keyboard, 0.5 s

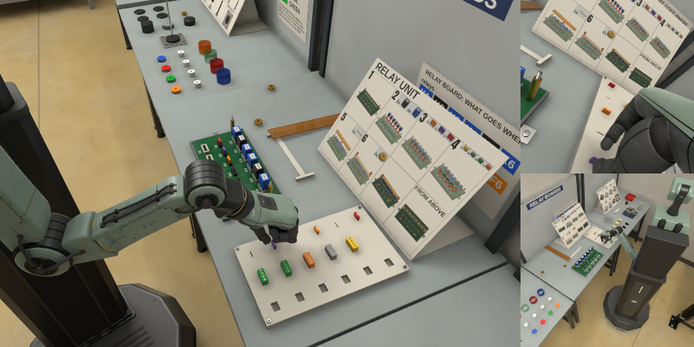R 28 730 536, 5 100 2, 97 -5 23, 5, tips 19 39 149, 21 73 150, 8 52 90, -13 48 80. Base. Camera 784, 0 71 71, 100 1 0

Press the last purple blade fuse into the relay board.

> f16 s4
